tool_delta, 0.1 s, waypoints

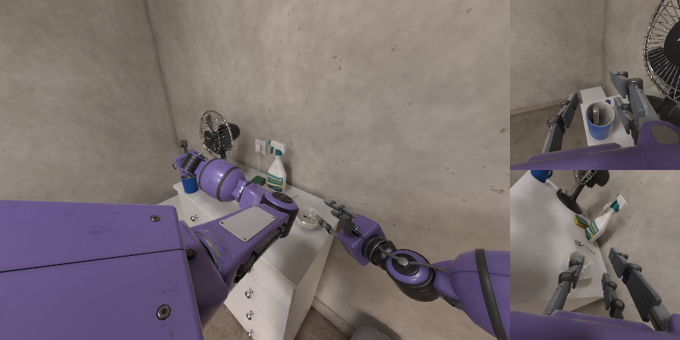R 238 401 417, -25 28 93, 78 -51 36, 42. L -339 357 727, -50 34 80, 79 -18 58, 66. Camera 546, 0 49 87, 100 0 0

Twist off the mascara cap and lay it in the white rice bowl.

R504501473501501500526 L505500476501499500507
